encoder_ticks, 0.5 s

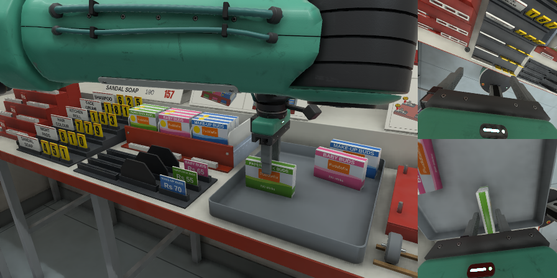R joints 48 86 -63 107 -97 76 -56, 458 -536 895, 1 0 -100, -97 23 -1, 38. L joints 76 45 -57 107 87 -115 58, 557 248 1102, 0 0 -100, 0 -100 0, 110. Torso joints 657. Base. Camera -194 -627 1226, 87 32 -38, 33 -94 -5
2599,3024,1327,3265,941,2913,1416,38,2917,2565,1397,3261,3037,744,2705,110,657,0,0,2048

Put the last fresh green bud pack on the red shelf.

2598,3026,1327,3264,943,2912,1414,16,2917,2565,1397,3261,3037,744,2705,110,657,0,0,2048
